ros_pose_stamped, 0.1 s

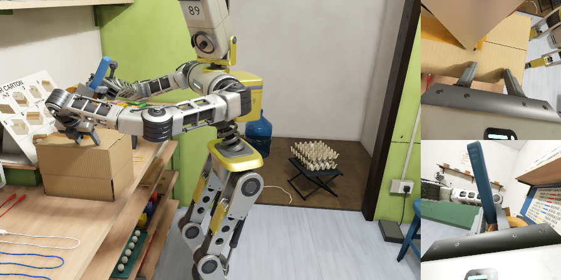R 477 18 390, 38 90 23, 75 -44 50, 22. L 519 66 219, -29 -50 -82, -86 50 1, 59. Base. Camera 510 1222 675, -32 -87 -38, -94 34 1
right_pose: {position: {x: 0.4774, y: 0.0183, z: 0.3897}, orientation: {x: -0.408, y: -0.468, z: -0.744, w: 0.245}}
right_gripper: {position: 0.0219}
left_pose: {position: {x: 0.5185, y: 0.0658, z: 0.2189}, orientation: {x: 0.476, y: -0.825, z: 0.149, w: 0.265}}
left_gripper: {position: 0.0595}
base: {forward: 0.0000, left: 0.0000, turn_left: 0.000}

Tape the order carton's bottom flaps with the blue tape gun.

right_pose: {position: {x: 0.4584, y: 0.0305, z: 0.3873}, orientation: {x: -0.400, y: -0.476, z: -0.745, w: 0.242}}
right_gripper: {position: 0.0000}
left_pose: {position: {x: 0.5195, y: 0.0668, z: 0.2092}, orientation: {x: 0.479, y: -0.825, z: 0.139, w: 0.264}}
left_gripper: {position: 0.0600}
